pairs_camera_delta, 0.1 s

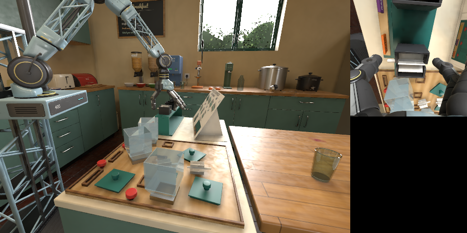R -68 -60 1008, 0 96 27, 97 6 -21, 116, tips 0 -73 176, 30 122 159, 0 66 178, -30 122 160. Base. Camera 394, 1 -96 -28

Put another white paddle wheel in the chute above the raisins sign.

position x=+0 y=-7 z=-2 grip=-2 thumb thumb_x=+0 thumb_y=+2 thumb_z=+0 index index_x=+0 index_y=+1 index_z=-1 middle middle_x=+0 middle_y=-1 middle_z=+0 ring ring_x=+0 ring_y=+2 ring_z=-2
